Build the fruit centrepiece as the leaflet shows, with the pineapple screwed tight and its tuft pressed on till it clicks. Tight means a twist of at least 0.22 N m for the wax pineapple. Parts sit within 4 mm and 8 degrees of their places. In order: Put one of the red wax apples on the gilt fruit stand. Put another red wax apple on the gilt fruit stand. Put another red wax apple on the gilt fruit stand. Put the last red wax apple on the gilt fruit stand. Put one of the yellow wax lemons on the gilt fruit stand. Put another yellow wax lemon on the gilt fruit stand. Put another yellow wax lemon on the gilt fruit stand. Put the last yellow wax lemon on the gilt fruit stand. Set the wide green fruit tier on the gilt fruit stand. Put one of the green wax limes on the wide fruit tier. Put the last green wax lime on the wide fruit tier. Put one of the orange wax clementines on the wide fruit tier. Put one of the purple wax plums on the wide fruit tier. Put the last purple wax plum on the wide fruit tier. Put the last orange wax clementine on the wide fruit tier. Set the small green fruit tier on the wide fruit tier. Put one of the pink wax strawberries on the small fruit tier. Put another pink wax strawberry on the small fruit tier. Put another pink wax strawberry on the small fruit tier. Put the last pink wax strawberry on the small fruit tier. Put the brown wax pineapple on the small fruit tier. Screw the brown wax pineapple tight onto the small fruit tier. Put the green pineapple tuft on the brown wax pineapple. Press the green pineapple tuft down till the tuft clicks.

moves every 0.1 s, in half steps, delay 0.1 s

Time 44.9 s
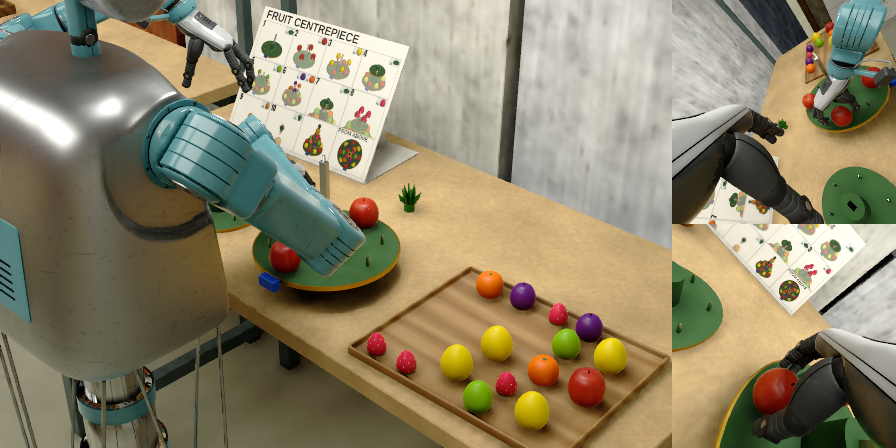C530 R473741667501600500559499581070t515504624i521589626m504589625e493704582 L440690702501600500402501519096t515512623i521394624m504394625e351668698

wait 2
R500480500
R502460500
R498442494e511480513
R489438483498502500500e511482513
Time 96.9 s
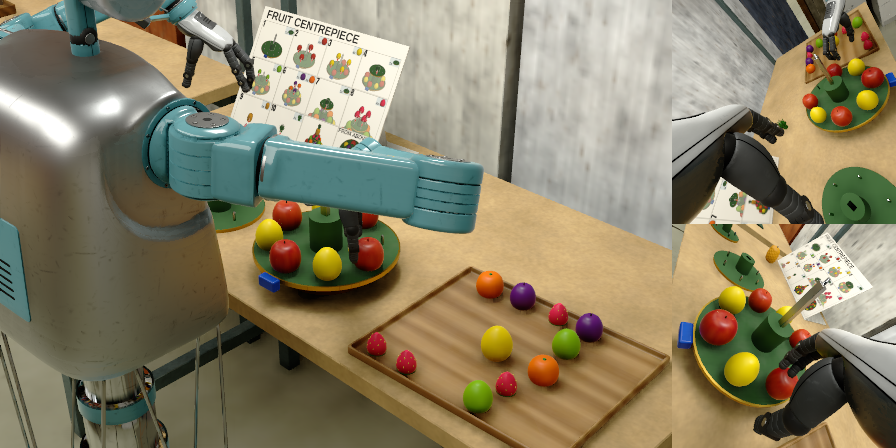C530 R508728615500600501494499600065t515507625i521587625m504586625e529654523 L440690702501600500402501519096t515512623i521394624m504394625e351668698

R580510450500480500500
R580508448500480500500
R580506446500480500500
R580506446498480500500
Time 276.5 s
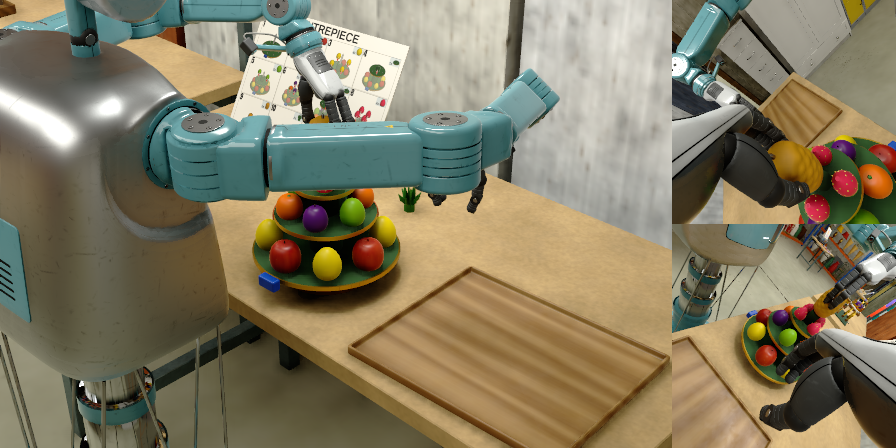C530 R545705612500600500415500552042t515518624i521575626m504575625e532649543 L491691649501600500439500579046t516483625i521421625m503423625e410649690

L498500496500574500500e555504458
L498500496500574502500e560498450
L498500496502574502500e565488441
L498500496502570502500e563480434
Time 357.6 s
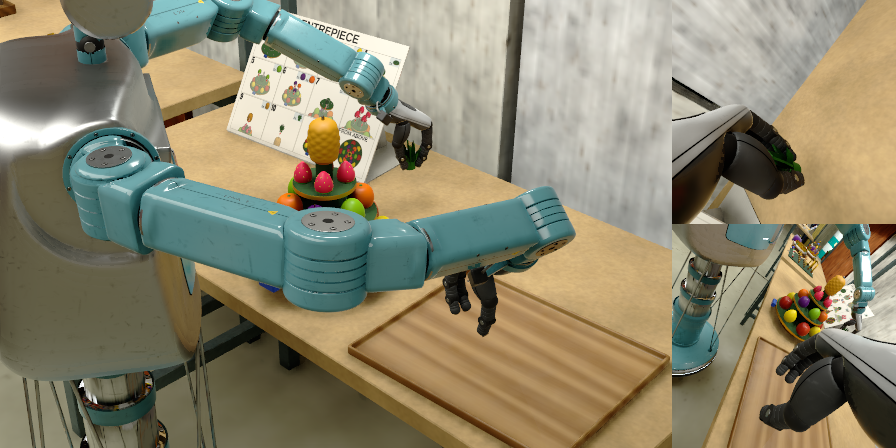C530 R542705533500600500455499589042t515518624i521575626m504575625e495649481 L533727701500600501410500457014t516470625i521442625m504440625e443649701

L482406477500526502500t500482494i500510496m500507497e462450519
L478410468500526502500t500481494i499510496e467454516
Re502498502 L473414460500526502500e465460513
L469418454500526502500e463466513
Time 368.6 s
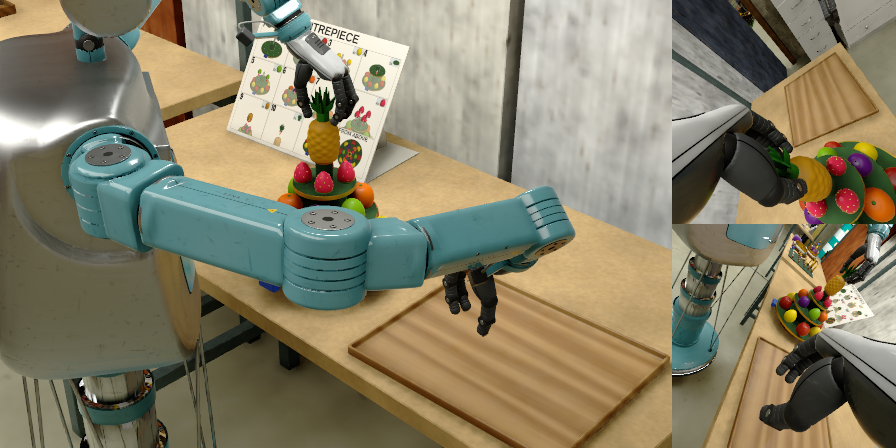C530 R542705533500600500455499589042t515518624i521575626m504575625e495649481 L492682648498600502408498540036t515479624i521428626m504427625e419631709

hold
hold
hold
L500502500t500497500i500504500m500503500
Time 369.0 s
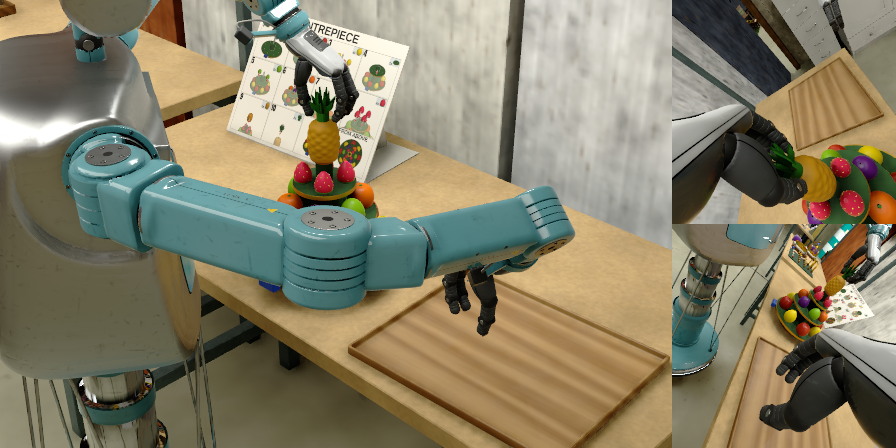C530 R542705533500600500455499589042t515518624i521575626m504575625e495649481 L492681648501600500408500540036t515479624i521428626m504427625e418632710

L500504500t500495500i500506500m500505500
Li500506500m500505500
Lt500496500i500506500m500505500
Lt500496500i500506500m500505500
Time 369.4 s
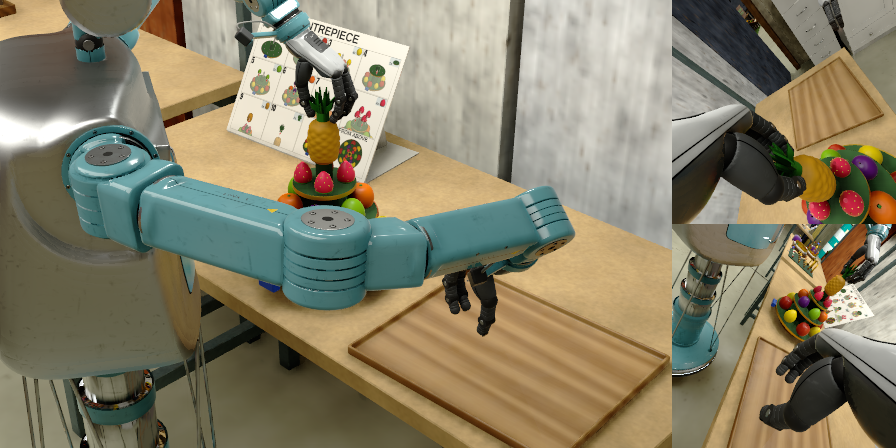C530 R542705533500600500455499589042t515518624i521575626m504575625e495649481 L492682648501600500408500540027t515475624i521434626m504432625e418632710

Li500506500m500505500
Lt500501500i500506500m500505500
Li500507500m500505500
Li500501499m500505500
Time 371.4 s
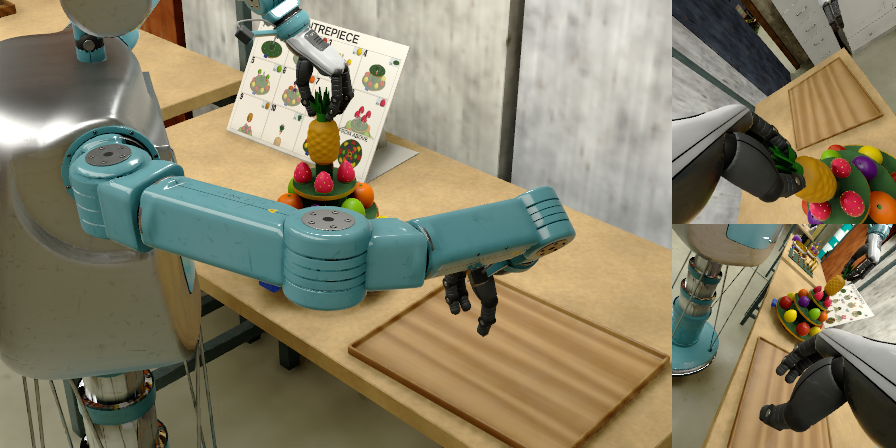C530 R542705533500600500455499589042t515518624i521575626m504575625e495649481 L492681648500600501408500540016t516473624i521442625m504442625e418632709

L500502502t501478493i499515494m501508497
L500504502t501478493i499515495m501508497
L500506502t501478493
Li499514495
L498508502
L498510502
L498512502
hold
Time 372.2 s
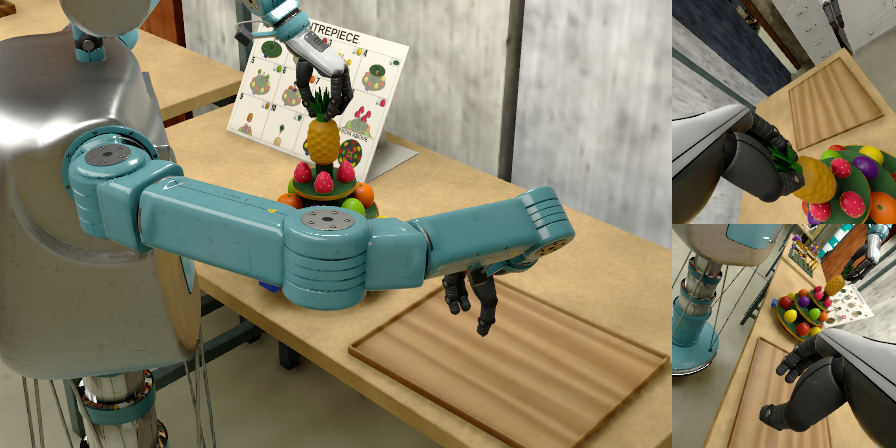C530 R542705533500600500455499589042t515518624i521575626m504575625e495649481 L492681648501600501409501540013t516472624i522444625m504443625e418632710

L498514502
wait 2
L500508502
L500502502
L500502502
hold
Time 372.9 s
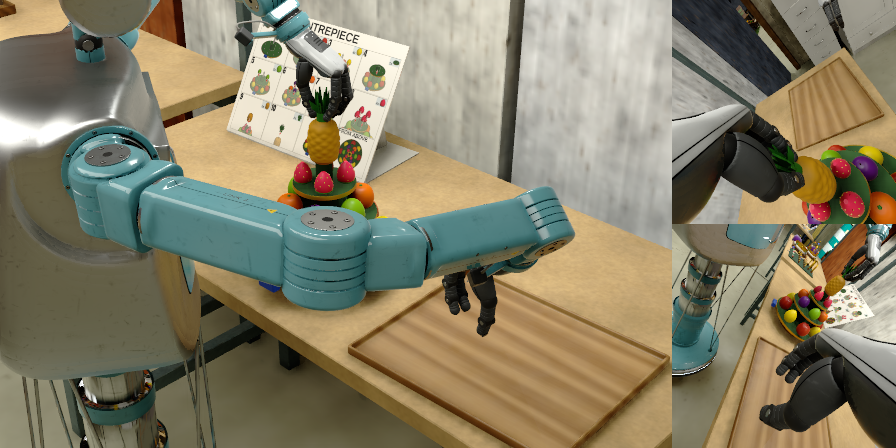C530 R542706533500600500455499589042t515518624i521575626m504575625e495649481 L492681648501600501409500540013t516472624i522445625m504443625e418632709

hold
Lt500488497i499506498m500504499
Lt500501500i500501500m500501500
Li500499500m500499500
Lt500502500i500499500m500498500
Lt500501500i500498500m500497500
Lt500502500i500497500m500497500
Lt500508500i500487500m500488500
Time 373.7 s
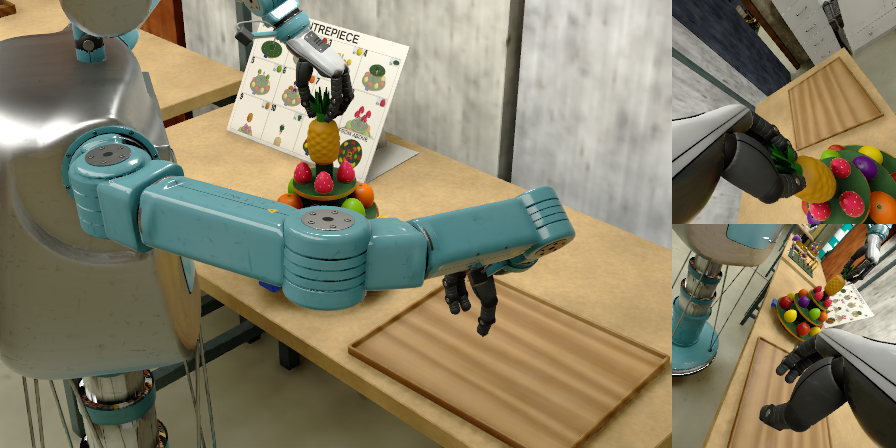C530 R542705533500600500455499589042t515518624i521575626m504575625e495649481 L492681648501600501409500540018t516474624i523442625m504441625e418632710

Lt499512500i499479499m500484500
Lt499516500i499478500m500482500
Lt500517500i499481500m500481500
Lt500518500i499484501m500481500
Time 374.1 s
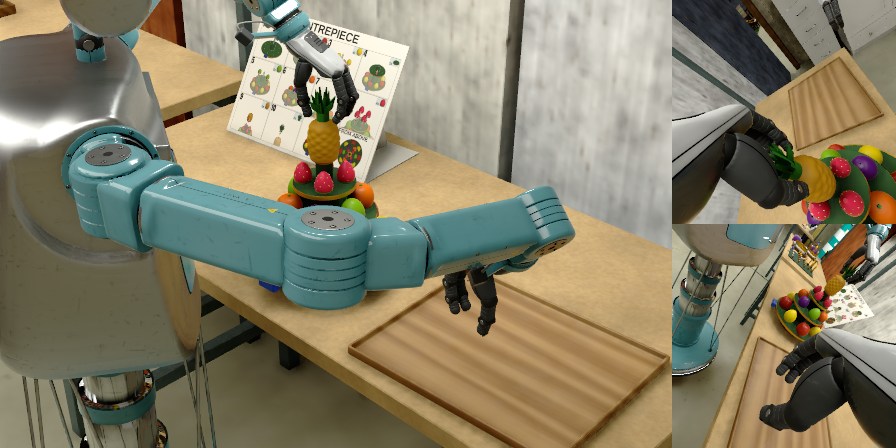C530 R542705533500600500455499589042t515518624i521575626m504575625e495649481 L492682648500600500408500540051t515487624i522420625m504423626e418632710

Li500488500m500486500
Lt500506500i500493500
Lt500501500
Lt500499500m500499500
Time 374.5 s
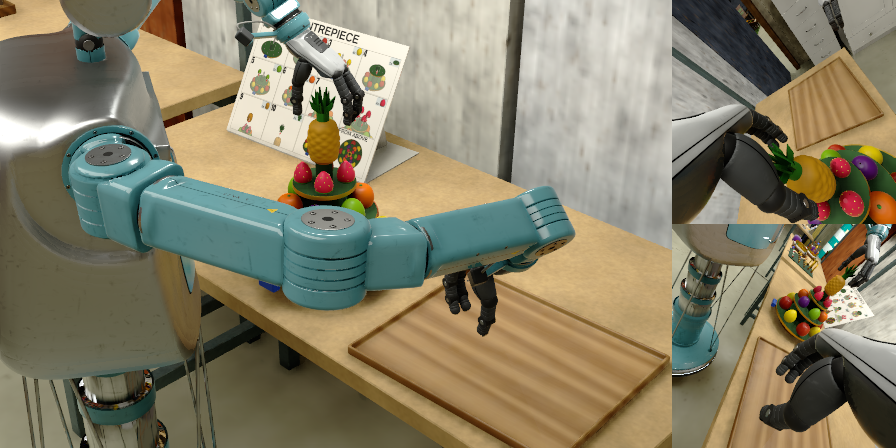C530 R542705533500600500455499589042t515518624i521575626m504575625e495649481 L492682648501600500408500540080t515502624i521407626m504407626e418632710

Lt500499500
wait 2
Rt500495500i500505500m500505500 L498486500t500505500i500494500m500494500
Rt500490500i500510500m500511500 L498470498t500511499i500492500m500488500
Rt500485500i500515500m500515500 L500456498i500492500
Rt500483500i500517500m500517500 L500448500i500494499
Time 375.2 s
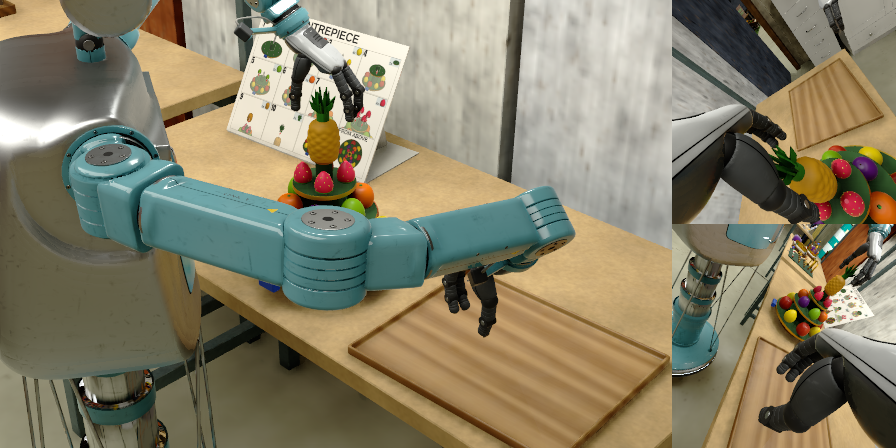C530 R542705533500600500455499589055t515512625i521582626m504582625e495649481 L492678648501600500409500540095t515509624i522399626m504398626e418630709

Rt500482499i500518499m500518500 L500434502e495472492
Rt501483498i500513499m500517500 L496426504e493468491
Ri500509499m500511500 L487428515m500499500
Ri500505499 L475438534
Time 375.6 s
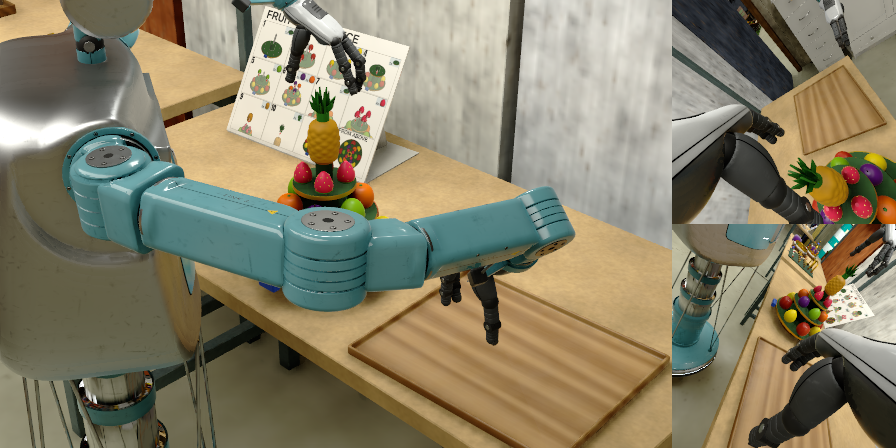C530 R542706533499600500455499589092t515494624i522601625m504601625e495649481 L491666648501600500409500540096t515512623i522395624m504394626e417626708

Rt500498500 L460468555
L451492567
L447504572
L445506572
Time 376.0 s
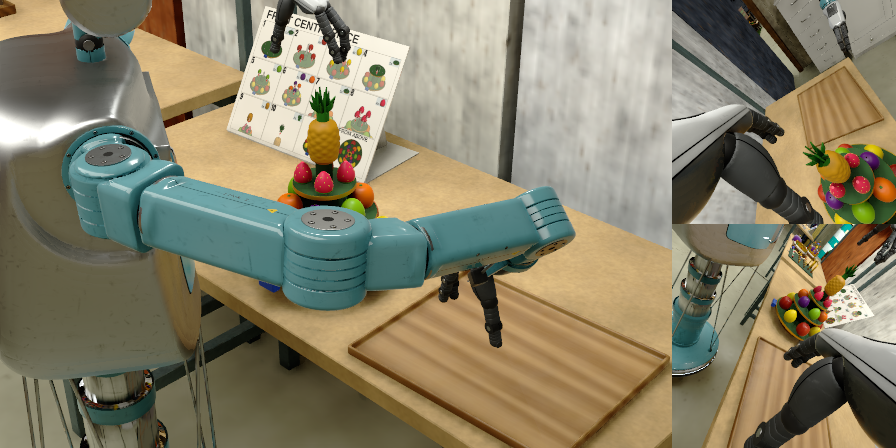C530 R542705533500600500455499589096t515487623i522605624m504606625e495649481 L484658658501600500408501540096t515512623i522394624m504394626e407630711

L443506570500500502500
L441506568
L447506564
L454508559
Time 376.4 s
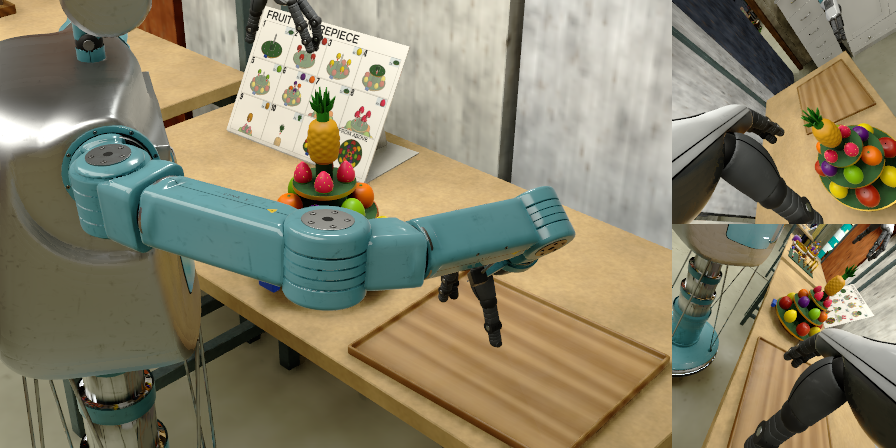C530 R542705533500600500455499589096t515488623i522606624m504606625e495649481 L470659675501600500409501540096t515512623i522394624m504394626e389644713

L460506551
L467506544
L475504536
L482502527
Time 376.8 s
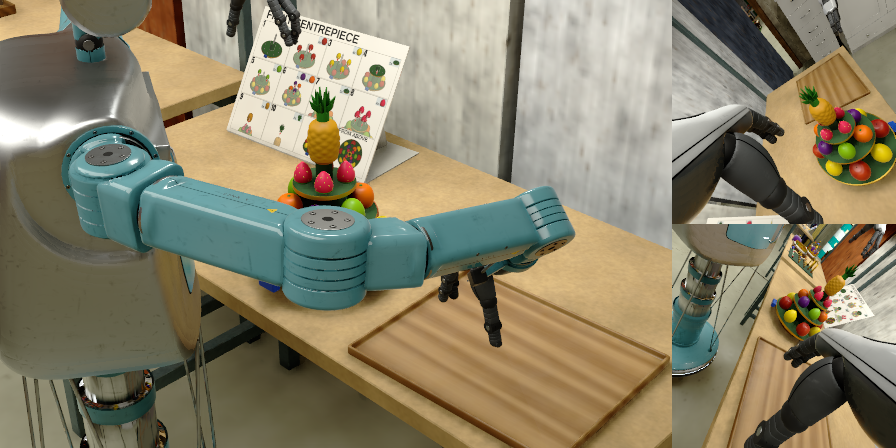C530 R542705533500600500455499589096t515488623i522606624m504606625e495649481 L463660686501600500409501540096t515512623i522394624m504394626e382650712

L491500515e498510500
L498500504e502508500
hold
hold
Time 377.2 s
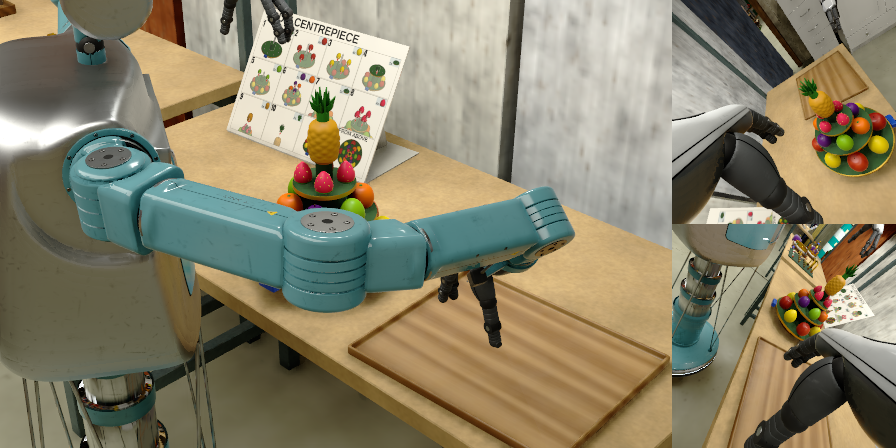C530 R542706533499600500455500589096t515488623i522606624m504606625e495649481 L461661689500600500408500540096t515512623i522394624m504394626e381651711

hold
hold
hold
L500500500
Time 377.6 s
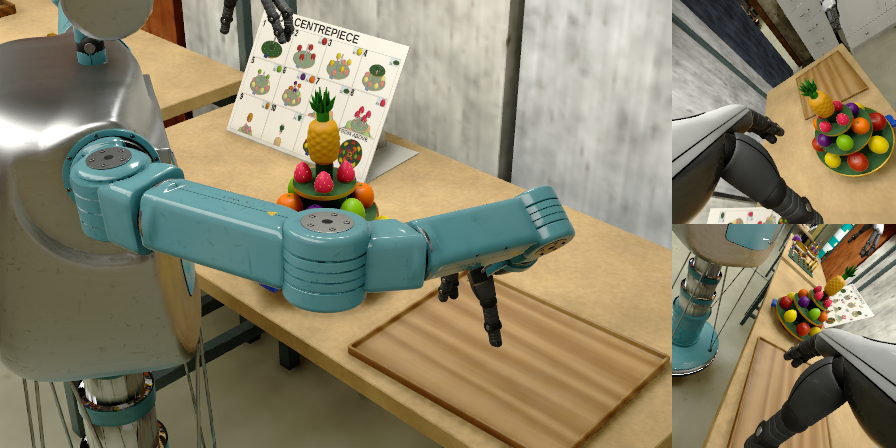C530 R542705533500600500455500589096t515488623i522606624m504606625e495649481 L461660688500600500408500540096t515512623i522394624m504394626e381651711

hold
hold
hold
hold
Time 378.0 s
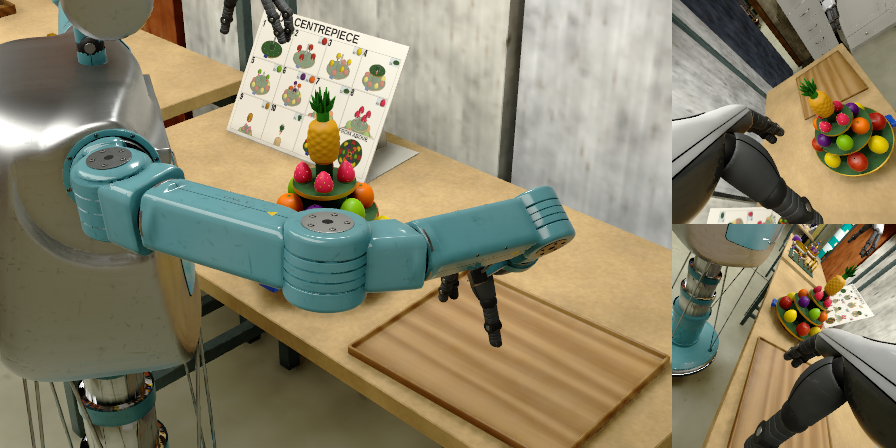C530 R542705533500600500455499589096t515488623i522606624m504606625e495649481 L461660688500600500408500540096t515512623i522394624m504394626e381651711

hold
hold
hold
hold
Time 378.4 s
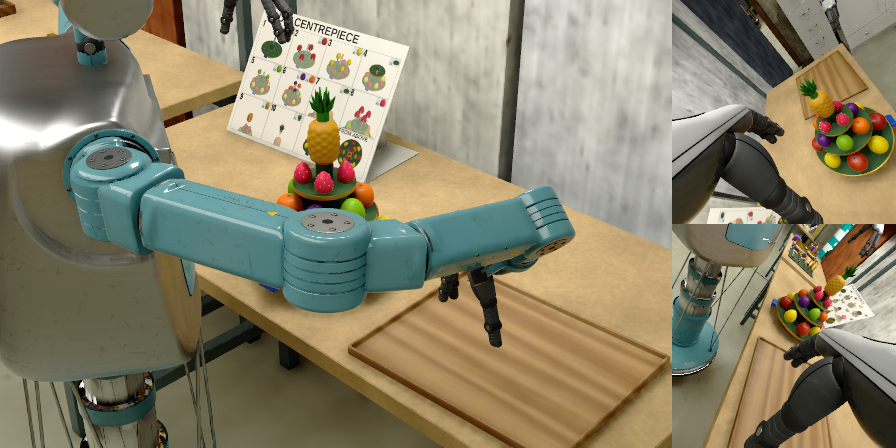C530 R542705533500600500455499589096t515488623i522606624m504606625e495649481 L461660688500600500408500540096t515512623i522394624m504394626e381651711

done
